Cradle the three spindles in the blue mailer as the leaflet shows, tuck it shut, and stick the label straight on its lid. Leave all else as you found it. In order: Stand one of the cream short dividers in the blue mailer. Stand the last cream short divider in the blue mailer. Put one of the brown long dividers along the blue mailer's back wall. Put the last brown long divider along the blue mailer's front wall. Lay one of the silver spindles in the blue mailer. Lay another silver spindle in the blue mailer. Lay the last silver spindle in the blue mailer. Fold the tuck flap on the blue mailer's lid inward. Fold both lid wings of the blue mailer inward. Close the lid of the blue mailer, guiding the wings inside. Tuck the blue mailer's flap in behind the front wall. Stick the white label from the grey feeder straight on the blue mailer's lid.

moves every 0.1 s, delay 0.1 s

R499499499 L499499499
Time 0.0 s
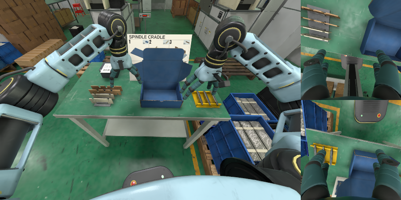C551 R553579325500600501402500482111t519434631i519566631m481566631r481434631e612556288 L472578343500600500598500520111t519566631i519434631m481434631r481566631e424548289 E489551

R499496499 L499497499
R499489499e499491501 L499490498e501491500
R499481498e499481501 L499481498e500481500
R499474498e500475501 L499473498e500474501
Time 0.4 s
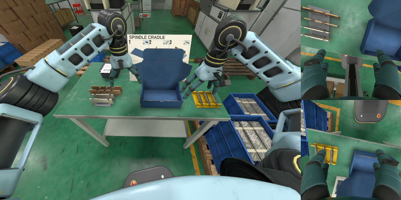C551 R553578325500600501402500482111t519434631i519566631m481566631r481434631e612557288 L472577343500600500598500520111t519566631i519434631m481434631r481566631e424548288 E489551

R499472498e499473501 L499472498e501473500
R500476499e500476500 L499476499e501476500
R499485499e500484500 L499485499
hold
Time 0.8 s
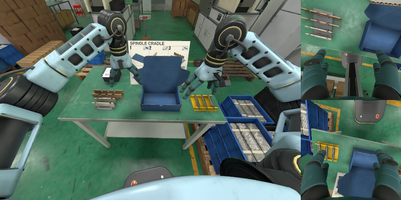C551 R553579325500600501402500482111t519434631i519566631m481566631r481434631e612557288 L472578343500600500598500520111t519566631i519434631m481434631r481566631e424548289 E489551

R499498499
hold
hold
hold
R498502500t500508500i500492500m500492500r500508500 L493502495501496499500t500492500i500508500m500508500r500492500
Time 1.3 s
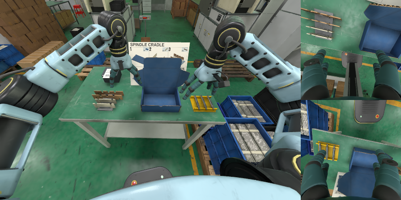C551 R553579325500600501402500482111t519434631i519566631m481566631r481434631e612556288 L472578343500600500598500520111t519566631i519434631m481434631r481566631e424547288 E489551

R497505503t500512500i500488500m500488500r500512500e499499502 L485505490503491498500t500488500i500512500m500512500r500488500e475499492
R496508505t500511500i500489500m500489500r500511500e499498502 L476509485504486497500t500489500i500512500m500512500r500488500e461497485
R496508505t500511499i500490499m500490499r500510499e499498501 L469512481505482497500t500489500i500511500m500511500r500489500e456499480
R496509506t500511500i500489500m500489500r500511500e499498502 L466514479505480496500t500489500i500511500m500511500r500489500e454505477
